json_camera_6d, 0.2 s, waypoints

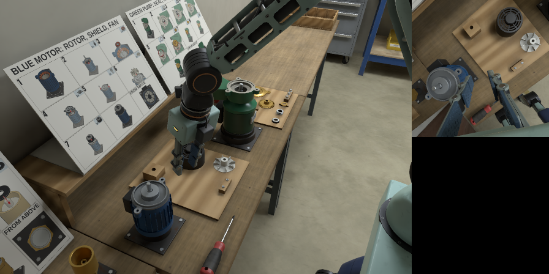R -50 65 805, -15 67 73, 76 -39 52, 36. Camera 719, -1 -79 -61
{"arm": {"position": [-0.050, 0.065, 0.805], "rotation": [-0.632, -0.635, 0.445, 0.760, -0.393, 0.518], "gripper": 0.036}}

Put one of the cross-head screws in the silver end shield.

{"arm": {"position": [-0.012, 0.077, 0.847], "rotation": [-0.568, -0.606, 0.556, 0.819, -0.351, 0.454], "gripper": 0.028}}
